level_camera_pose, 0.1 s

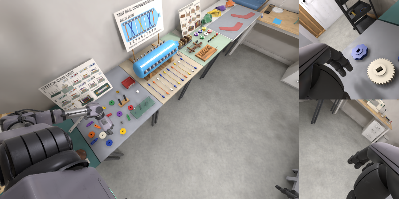R 509 588 -157, 0 100 0, 71 0 71, 96, tips 15 -12 123, 26 105 124, 5 106 125, -16 106 122, -40 102 103. L -318 863 202, -1 100 0, -58 0 81, 62, tips 15 -9 125, 24 -86 125, 5 -85 125, -11 -40 65, -27 -38 59. Base. Head 45 62. Camera 899, 0 88 47, 100 0 0
R627647211500600500571500571096t500500500i500500500m500500500r500500500l500500500 L420716301499600500442500581062t500500500i500500500m500500500r500500500l500500500 B500500500 E500500

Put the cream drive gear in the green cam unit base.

L416716296499600500442500581065t500504499m500498500r500499500l500500501 E501499
